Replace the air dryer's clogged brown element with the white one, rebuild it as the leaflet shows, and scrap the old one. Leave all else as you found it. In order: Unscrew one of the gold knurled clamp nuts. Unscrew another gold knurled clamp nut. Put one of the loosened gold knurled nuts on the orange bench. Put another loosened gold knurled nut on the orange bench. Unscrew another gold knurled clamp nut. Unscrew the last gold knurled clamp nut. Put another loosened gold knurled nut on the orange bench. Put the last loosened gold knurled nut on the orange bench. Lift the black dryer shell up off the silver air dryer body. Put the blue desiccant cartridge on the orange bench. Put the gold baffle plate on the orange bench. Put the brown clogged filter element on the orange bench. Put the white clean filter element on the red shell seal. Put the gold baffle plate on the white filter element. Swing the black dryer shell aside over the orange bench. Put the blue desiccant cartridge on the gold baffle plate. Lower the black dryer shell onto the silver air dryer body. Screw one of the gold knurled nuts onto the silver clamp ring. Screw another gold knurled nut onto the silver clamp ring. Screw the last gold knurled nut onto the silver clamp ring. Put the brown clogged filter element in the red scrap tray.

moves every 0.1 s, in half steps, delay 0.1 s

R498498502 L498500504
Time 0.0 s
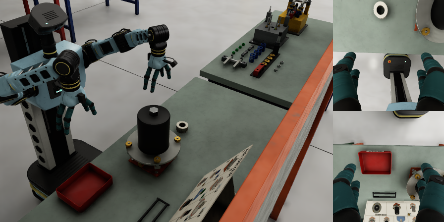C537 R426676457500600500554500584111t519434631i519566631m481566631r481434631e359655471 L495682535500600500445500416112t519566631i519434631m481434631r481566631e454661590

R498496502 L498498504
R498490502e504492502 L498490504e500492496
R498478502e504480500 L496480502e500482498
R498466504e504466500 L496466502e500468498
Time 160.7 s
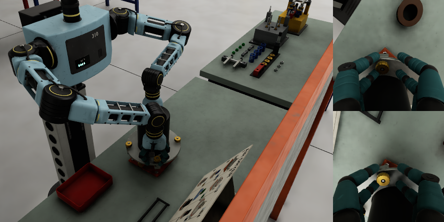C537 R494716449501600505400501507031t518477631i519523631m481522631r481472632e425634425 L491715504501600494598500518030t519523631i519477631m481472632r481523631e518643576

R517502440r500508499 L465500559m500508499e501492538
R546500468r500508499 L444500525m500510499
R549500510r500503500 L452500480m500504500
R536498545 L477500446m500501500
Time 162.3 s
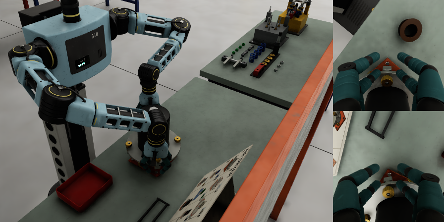C537 R498716440500600506400500507031t518477631i519523631m481523631r481477631e425635425 L486715512502600494598499518030t519523631i519477631m481478631r481523631e518643583

R516500567 L498500432m500499500
R502500570 L509500435
R477498562 L531498457
R453498536m500490499 L551498488m500499500r500493499
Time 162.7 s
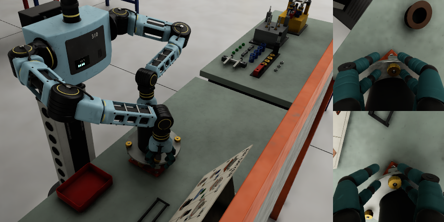C537 R500716449500600505400500507031t518477631i519523631m481529632r481477631e429636429 L485715502501600495598500518030t519523631i519477631m481478631r481527632e517644573

R450498498 L546498518
R465498463m500498500 L524498542r500499500e504488548
R481498437 L499498562e503486560
R494500424m500501500 L486500575
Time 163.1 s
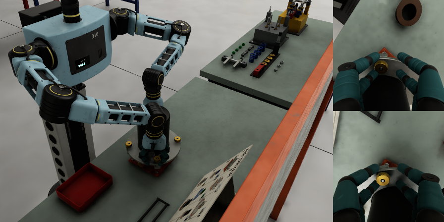C537 R494716449501600505400501507031t518477631i519523631m481522631r481473632e425634425 L491715504501600494598500518030t519523631i519477631m481470632r481523631e518644576

R517500440r500507499 L465500559m500511499
R544498470r500506499 L446500525m500512498
R547498512 L452500480m500505499
R534498545r500501500 L475500446m500501500
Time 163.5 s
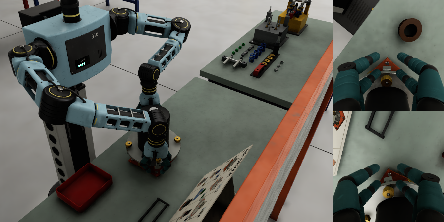C537 R498716440500600506400500507031t518477631i519523631m481523631r481477631e425635425 L486715512501600494598500518030t519523631i519477631m481478631r481523631e518643583

R515498565 L494500430m500499500
R502496570r500499500 L506500433
R477496560e502486500 L529498457m500499500r500495499
R453496536m500490498 L549498488r500492499
